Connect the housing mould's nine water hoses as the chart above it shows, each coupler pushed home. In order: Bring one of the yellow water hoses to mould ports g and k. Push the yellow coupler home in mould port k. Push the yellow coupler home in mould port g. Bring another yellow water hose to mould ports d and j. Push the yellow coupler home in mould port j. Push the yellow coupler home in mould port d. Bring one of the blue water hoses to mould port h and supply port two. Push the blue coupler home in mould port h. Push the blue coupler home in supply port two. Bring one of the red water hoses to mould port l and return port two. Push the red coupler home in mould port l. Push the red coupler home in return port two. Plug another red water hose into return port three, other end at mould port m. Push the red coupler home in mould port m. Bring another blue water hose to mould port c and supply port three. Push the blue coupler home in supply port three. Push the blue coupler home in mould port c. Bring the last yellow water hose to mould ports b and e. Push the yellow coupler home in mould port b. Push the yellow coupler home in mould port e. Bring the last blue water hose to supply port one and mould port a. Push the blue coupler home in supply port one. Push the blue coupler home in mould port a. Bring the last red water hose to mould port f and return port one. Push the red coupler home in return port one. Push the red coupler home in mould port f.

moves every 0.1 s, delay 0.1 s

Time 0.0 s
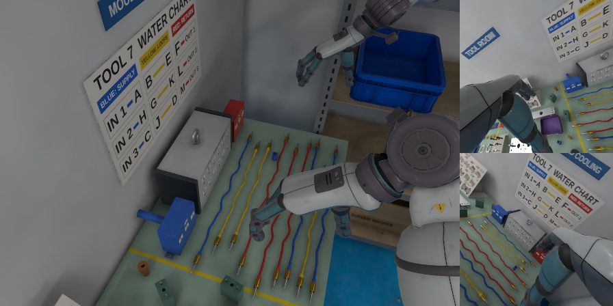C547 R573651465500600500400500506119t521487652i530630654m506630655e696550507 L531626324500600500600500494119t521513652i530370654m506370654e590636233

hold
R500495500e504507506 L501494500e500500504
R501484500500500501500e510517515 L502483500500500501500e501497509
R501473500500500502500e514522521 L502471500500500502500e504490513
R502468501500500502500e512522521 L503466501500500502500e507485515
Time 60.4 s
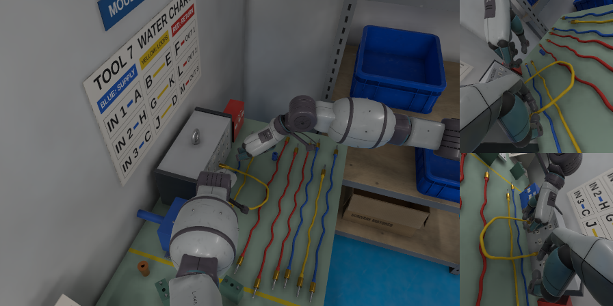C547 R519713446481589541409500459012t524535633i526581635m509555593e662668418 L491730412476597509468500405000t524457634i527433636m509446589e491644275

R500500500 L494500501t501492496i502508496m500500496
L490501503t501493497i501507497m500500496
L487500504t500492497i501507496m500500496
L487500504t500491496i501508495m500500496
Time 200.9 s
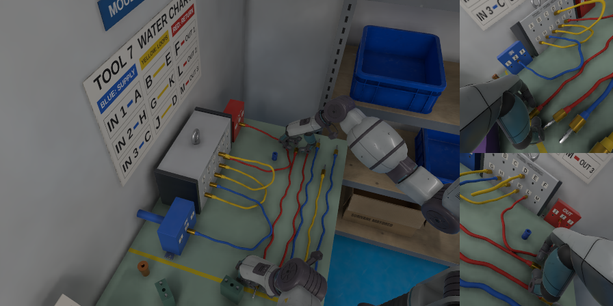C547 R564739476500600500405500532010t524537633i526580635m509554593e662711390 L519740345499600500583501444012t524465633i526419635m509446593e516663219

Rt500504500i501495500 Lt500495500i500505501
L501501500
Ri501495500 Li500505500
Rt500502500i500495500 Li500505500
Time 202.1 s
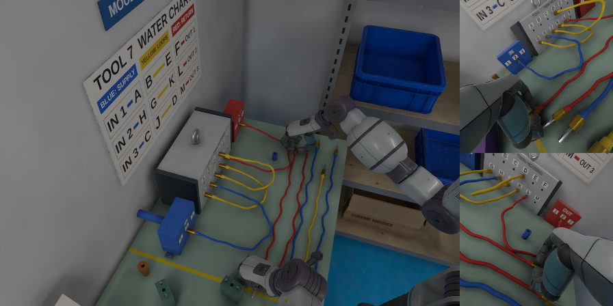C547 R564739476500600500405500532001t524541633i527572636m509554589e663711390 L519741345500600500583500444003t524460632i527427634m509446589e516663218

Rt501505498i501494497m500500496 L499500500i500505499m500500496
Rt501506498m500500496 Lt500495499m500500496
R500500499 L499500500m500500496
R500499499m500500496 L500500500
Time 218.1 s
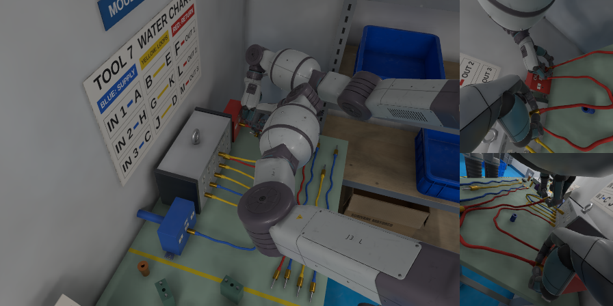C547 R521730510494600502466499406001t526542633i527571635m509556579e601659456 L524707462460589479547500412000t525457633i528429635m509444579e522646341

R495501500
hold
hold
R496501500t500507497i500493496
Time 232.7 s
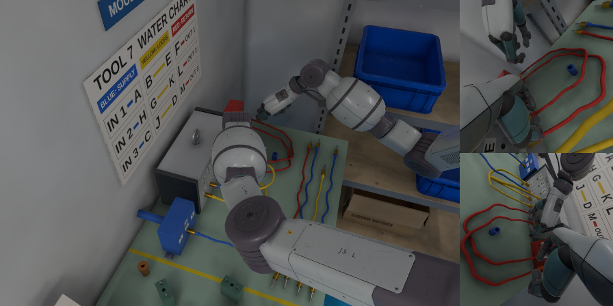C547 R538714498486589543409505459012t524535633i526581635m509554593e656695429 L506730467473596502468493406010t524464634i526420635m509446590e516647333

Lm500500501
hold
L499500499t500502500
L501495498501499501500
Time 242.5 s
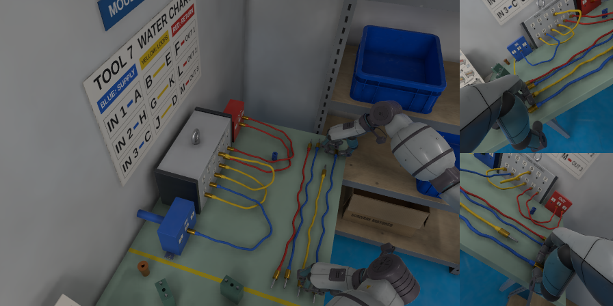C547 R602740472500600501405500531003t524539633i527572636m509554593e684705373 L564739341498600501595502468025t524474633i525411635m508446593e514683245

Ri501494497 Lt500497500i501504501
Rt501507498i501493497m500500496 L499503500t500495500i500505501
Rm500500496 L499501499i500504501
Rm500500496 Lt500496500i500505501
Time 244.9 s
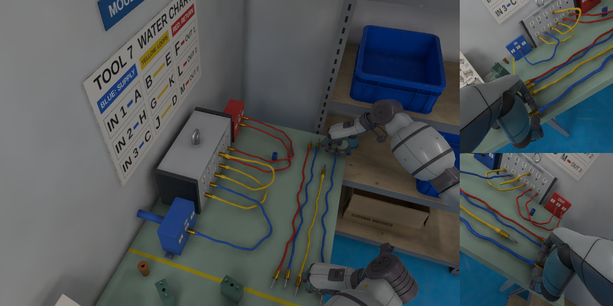C547 R602738472500600501405500531002t524541632i527571635m509556578e683705372 L564738340500600500595500468002t524460633i527429635m508445581e513683245

R501487500 L500487500m500499498
R501492500499500500500 L500491500
hold
R500500500
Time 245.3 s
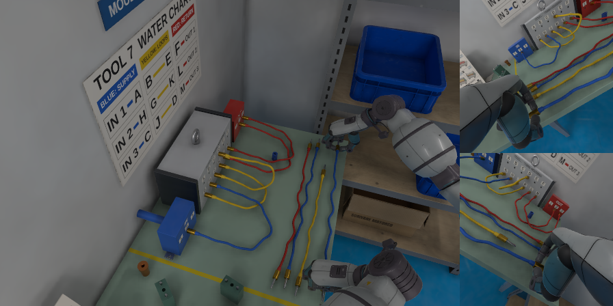C547 R602734472500600500405500531002t524541632i527571635m509556578e684704374 L564734340500600500595500468003t524460633i527429635m508444579e513682246

hold
hold
hold
hold
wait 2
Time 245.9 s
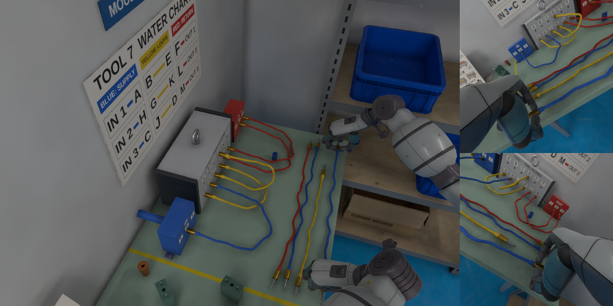C547 R602734472500600500405500531002t524541632i527571635m509556578e684704374 L564734340500600500595500468003t524460633i527429635m508444579e513682246

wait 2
R500493498501500500500 L500493501498502498500
R499485497t502511496i502490495m500500501 L500486502496505496500t503489496i502511494m500500501e491491504
R499478497502500499500t502513494i502487493 L500479503495507494500t503487494i503513492e487487505
R498476497502500499500t502514494i503486493 L500477503495508493500t503485494i503514492e487486505
R498474496502500499500 L501475504494508492500m500500499e488488506
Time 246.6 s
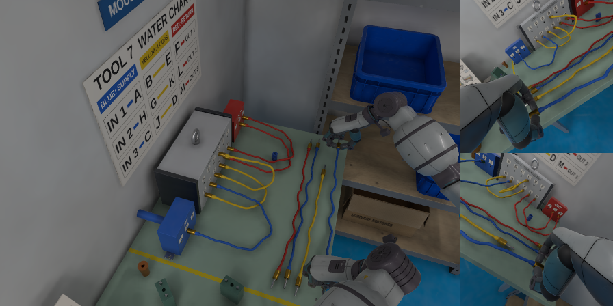C547 R601729471500600502405499531001t524542632i527571635m509556579e684704374 L564729341504600496593495463002t524460633i527430635m508444579e510679247

R498473496502500499500m500500499 L499473505494508492500e488487508
R496473495502499499500 L498473505494509493500e487485509
R492474492503498499500 L493473506494511495500
R484471487504496499500 L487471508496513498500
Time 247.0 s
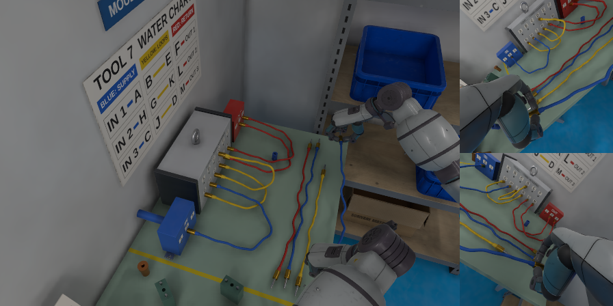C547 R600717469502600506405500530001t523542632i529570635m509556578e685703377 L564718342514598486585481452001t523459633i529430635m508444578e504672251

R477469483504494499500e491498508 L479469510498515500500
R470469481505492499500e487498511 L472470512500516503500
R465472480505490499500e485497512 L468472514501517506500
R463475479505490499500e485497514 L467474515502518507500
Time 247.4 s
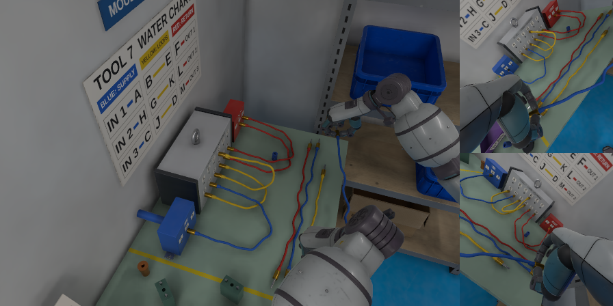C547 R592706464502599512403499523001t523542632i529570635m509556578e682702379 L556707346509598481575481437001t523459633i529430635m508444578e497663252

R462473479505490500500e482496515 L466473518504518508500
R463476477504490500500e481497514 L467476518504517507500
R462475476505489500500t504514494e478496514 L467477517504517507500
R460478474505489500500e476496512 L465479517504518507500t505486494
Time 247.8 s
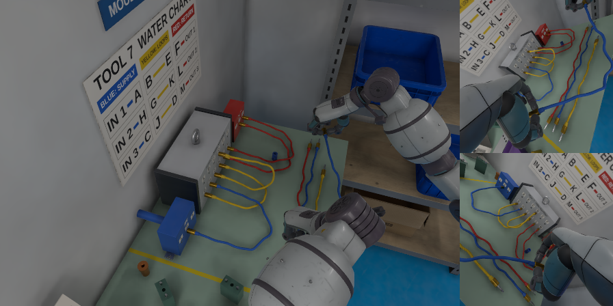C547 R577696455501598520400499509001t523542632i529570635m509556578e676701385 L543697353494598484559490420001t523459633i529430635m508444578e489650250

R457482473506489500500e474497510 L463481518504518507500
R455488473506490500500e473498507 L462486519503517505500
R453493474506491500500e472499505 L463491520502516503500
R452497476506491501500e471500502 L465496521501515502500
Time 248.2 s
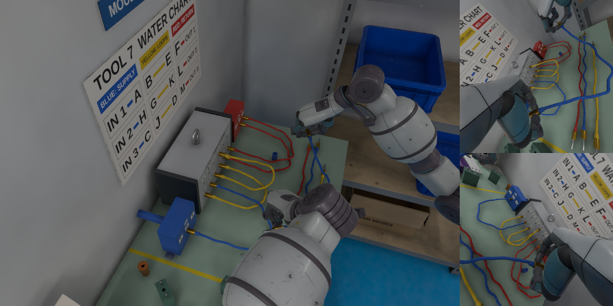C547 R560688445498596528400500494001t524542632i529570635m509556578e665700389 L528689360481598490538498407001t524459633i529430635m508444578e484638244

R451501476505491502500e471501499 L467499522500514501500
R451503476505492502500e471501497 L467502524500513500500
R450502477506492502500e470500497 L467502525500513500500
R449504476506491502500e470500495 L467506525500514500500
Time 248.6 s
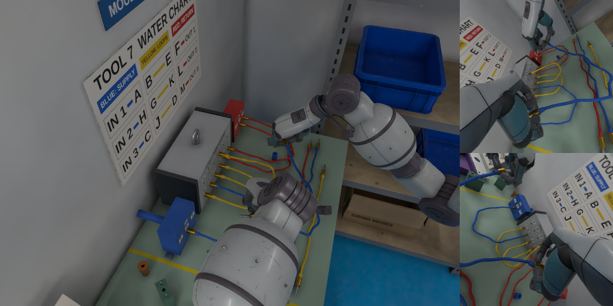C547 R540688435494593535402500483001t524542632i529570635m509556578e653700389 L513688369477597494518498402001t524459633i529430635m508444578e481631242

R451509476506491502500e473500493 L468513523500514499500
R458515478505492502500t505514494e480501492 L469523522499514498500
R467523482504492501500e489503491 L471535521499513496500
R479530488502493501500 L476546516499512494500
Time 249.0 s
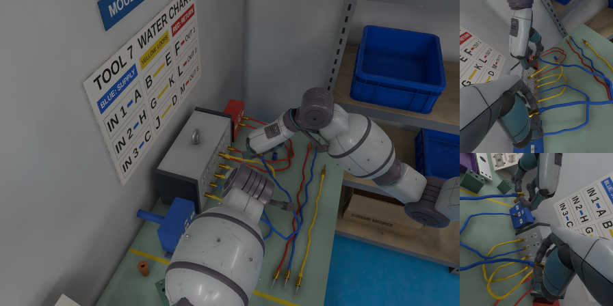C547 R520691426488590542404500471001t524542632i529570635m509556578e642699387 L500692379477597497499497400001t524459633i529430635m508444578e480628245

R488533495501494501500 L481549511499510493500
R493533499500495501500 L483550509498508492500
R494532499500495501500 L483550510498506491500
R494527499500496501500 L483544511498504491500
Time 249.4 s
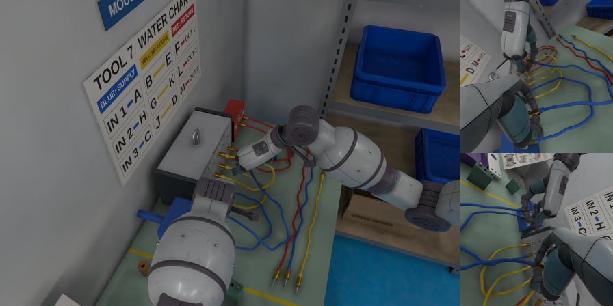C547 R514703423484589543407501463001t525542633i529570635m509556578e642701385 L492711384485599497483494402001t524459633i529430635m508444578e482632250

R495522500 L484537508498503492500e506514519
R495513501499499501500 L487527505498501493500
R495508501 L490521503498500494500t505486494
R497504501 L495512501
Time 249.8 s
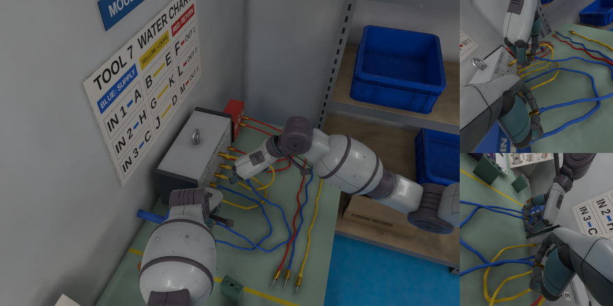C547 R511712422482589542409500459001t525542633i529570635m509556578e644702383 L486726387497600494478494403001t524459633i529430635m508444578e484638257

R499502500500500500500
L500500500500500500500
hold
hold
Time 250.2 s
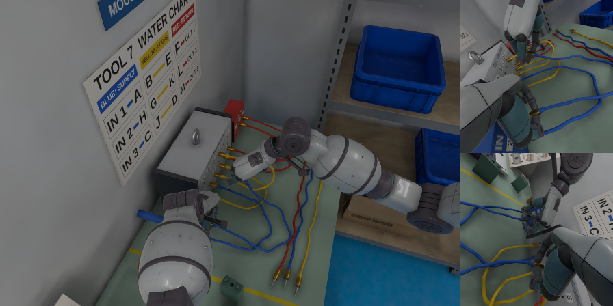C547 R510713423481589542409500459001t525542633i529570635m509556578e643702383 L484729388500600493478493403002t525459633i529430635m508444578e485640259

hold
hold
hold
L500501500
Rt505514494
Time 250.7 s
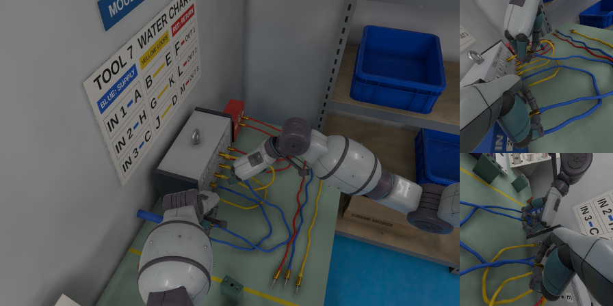C547 R510713423481589542409500459001t525542633i529570635m509556578e643702383 L484729388500600493478493403002t525459633i529430635m508444578e485640259

hold
hold
hold
hold
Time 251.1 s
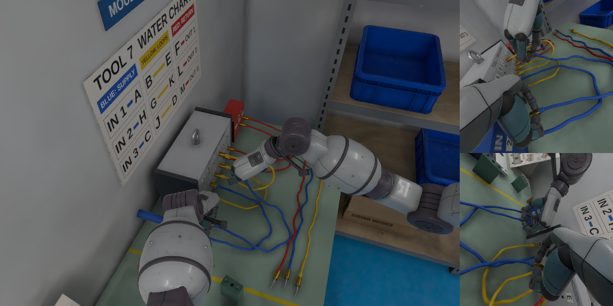C547 R510713423481589542409500459001t526542633i529570635m509556578e643702383 L484730388500600493478493403002t525459633i529430635m508444578e485641259

hold
hold
hold
hold
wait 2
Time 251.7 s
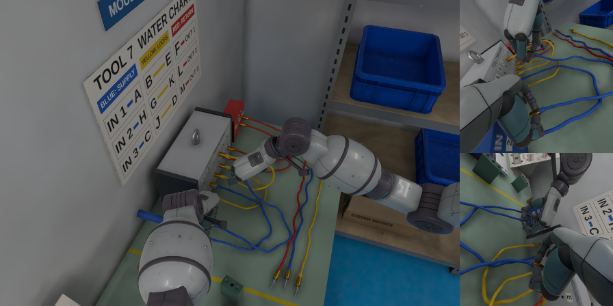C547 R510713423481589542409500459001t526542633i529570635m509556578e643702383 L484730388500600493478493403002t526459633i529430635m508444578e485641259

hold
hold
hold
hold
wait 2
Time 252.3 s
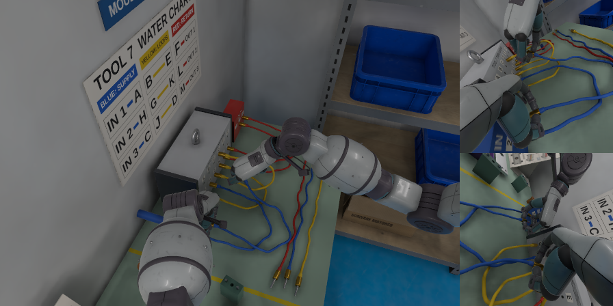C547 R510713423481589542409500459001t526542633i529570635m509556578e643702383 L484730388500600493478493403002t526459633i529430635m508444578e485641259

hold
hold
Lt504485494
hold
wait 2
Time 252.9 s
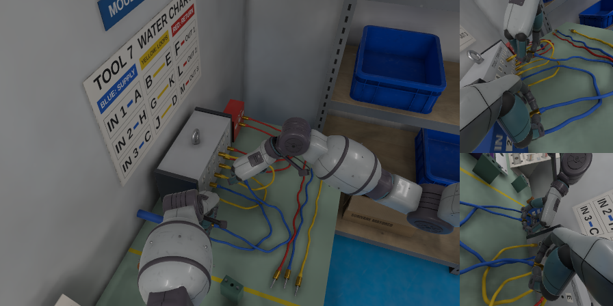C547 R510713423481589542409500459001t526542633i529570635m509556578e643702383 L484730388500600493478493403001t526459633i529430635m508444578e485641259

hold
hold
hold
hold
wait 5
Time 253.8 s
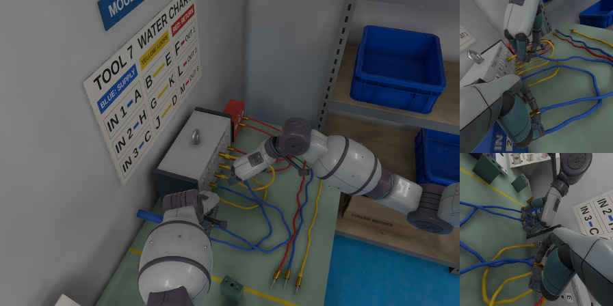C547 R510713423481589542409500459001t526542633i529570635m509556578e643702383 L484730388500600493478493403001t526459633i529430635m508444578e485641259

hold
hold
hold
hold
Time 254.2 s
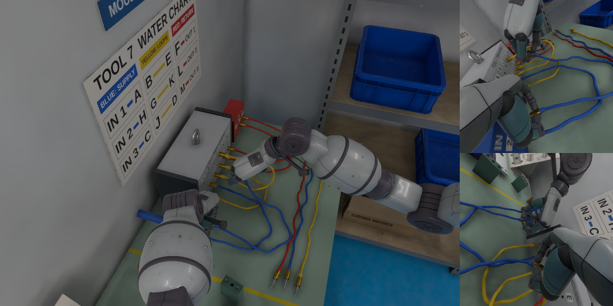C547 R510713423481589542409500459001t526542633i529570635m509556578e643702383 L484730388500600493478493403001t527459633i529430635m508444578e485641259

hold
hold
hold
hold
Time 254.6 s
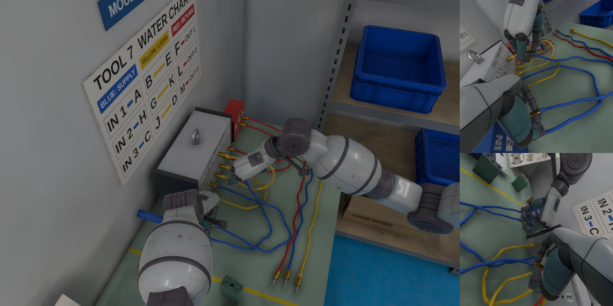C547 R510713423481589542409500459001t526542633i529570635m509556578e643702383 L484730388500600493478493403001t527459633i529430635m508444578e485641259

hold
Rt505514494
hold
hold
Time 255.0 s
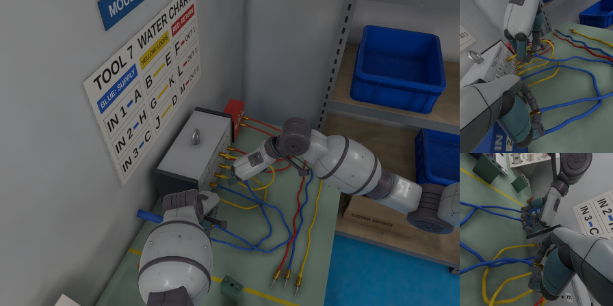C547 R510713423481589542409500459001t527542633i529571635m509556578e643702383 L484730388500600493478493403001t527459633i529430635m508444578e485641259

hold
hold
hold
hold
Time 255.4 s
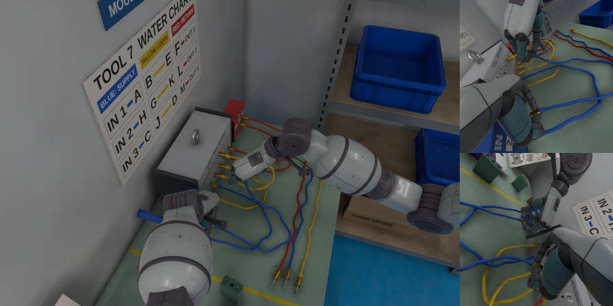C547 R510713423481589542409500459000t529543633i529570635m509556578e643702383 L484730388500600493478493403001t527459633i529430635m508444578e485641259

hold
hold
hold
hold
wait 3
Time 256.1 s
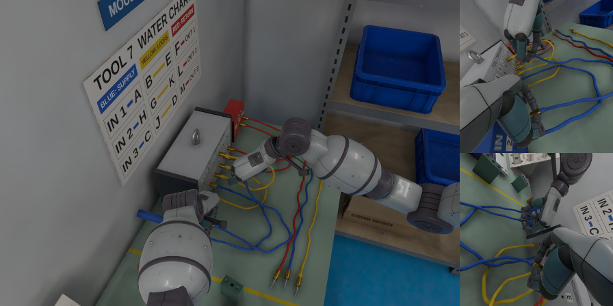C547 R510713423481589542409500459001t529542633i529571635m509556578e643702383 L484730388500600493478493403001t527459633i529430635m508444578e485641259

Rt501513493
hold
hold
hold
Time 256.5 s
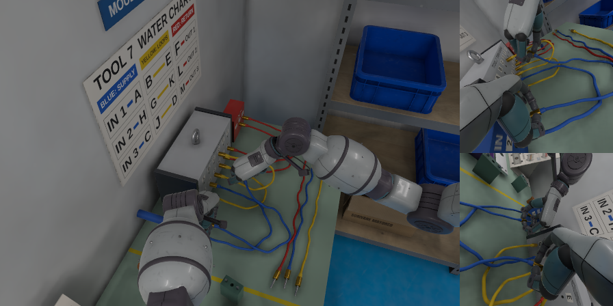C547 R510713423481589542409500459001t529542633i529570635m509556578e643702383 L484730388500600493478493403001t527459633i529430635m508444578e485641259

hold
hold
hold
hold
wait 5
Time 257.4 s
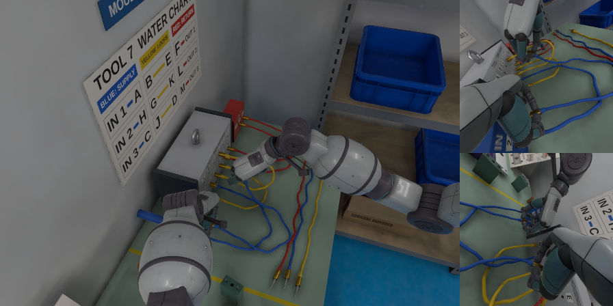C547 R510713423481589542409500459001t529542633i529570635m509556578e643702383 L484730388500600493478493403001t527459633i529430635m508444578e485641259

Lt502487495i501514492
hold
hold
Rt500513494 L499502501497501501500
